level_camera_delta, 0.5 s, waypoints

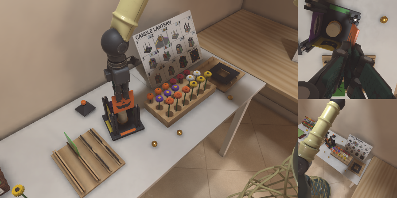R -106 634 623, 0 100 0, 43 0 -90, 2. Base. Camera 878, 0 73 69, 100 0 0

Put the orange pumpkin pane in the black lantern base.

R502507500500500500498 B500500500
